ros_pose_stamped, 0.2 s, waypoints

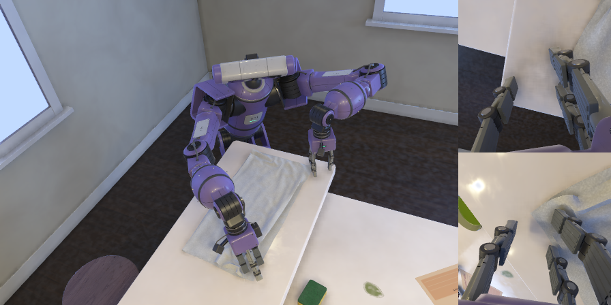R 843 -296 33, 33 15 -93, -94 3 -33, 50. L 515 120 26, 5 4 -100, -31 -95 -5, 51. Camera 1471 -482 1111, -73 18 -66, 32 94 -10
right_pose: {position: {x: 0.8430, y: -0.2956, z: 0.0327}, orientation: {x: -0.695, y: 0.696, z: -0.065, w: 0.172}}
right_gripper: {position: 0.0496}
left_pose: {position: {x: 0.5153, y: 0.1202, z: 0.0255}, orientation: {x: -0.987, y: 0.159, z: -0.021, w: 0.024}}
left_gripper: {position: 0.0510}

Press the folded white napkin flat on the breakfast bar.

right_pose: {position: {x: 0.8434, y: -0.2957, z: 0.0316}, orientation: {x: -0.695, y: 0.695, z: -0.065, w: 0.172}}
left_pose: {position: {x: 0.5158, y: 0.1222, z: 0.0245}, orientation: {x: -0.987, y: 0.159, z: -0.020, w: 0.024}}
